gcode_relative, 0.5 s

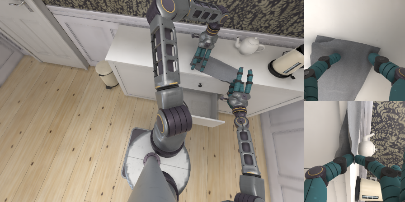R 508 676 882, 0 99 -15, 0 15 99, 0, tips 0 -17 230, 37 142 224, 0 10 231, -37 124 232. L 218 893 889, -1 1 -100, 8 100 1, 78, tips 0 55 232, 37 -162 209, 0 -52 235, -37 -164 206. Camera -38 62 1735, -7 36 -93, 98 19 0

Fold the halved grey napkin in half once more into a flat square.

T2 G91 G1 X-7.6 Y-31.1 Z2.7 A0.0 B0.0 C0.9 S87.0
